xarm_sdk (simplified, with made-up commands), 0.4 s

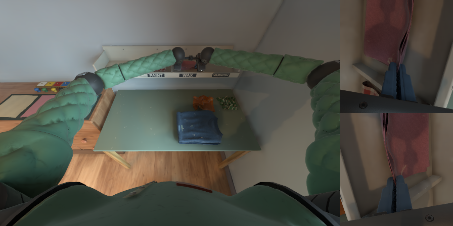R 969 -207 1136, 66 10 -74, 74 10 67, 3. L 970 -70 1137, 67 -10 -74, -73 9 -67, 3. Base. Head 0 52. Camera 144 -3 1620, 61 0 -79, 0 -100 0
right.set_servo_cartesian([968.8, -207.2, 1136.2, 138.1, -0.7, 98.0])
right.set_gripper_position(25)
left.set_servo_cartesian([970.2, -70.1, 1137.4, -137.7, -0.7, -97.7])
left.set_gripper_position(24)
base.move(0.0, 0.0, 0.0)
head.move(0.0, 51.9)

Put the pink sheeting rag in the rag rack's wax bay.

right.set_servo_cartesian([967.5, -207.1, 1126.0, 138.2, -0.7, 98.0])
right.set_gripper_position(24)
left.set_servo_cartesian([968.2, -69.9, 1126.8, -137.6, -0.7, -97.7])
left.set_gripper_position(0)
base.move(0.1, -0.1, 0.0)
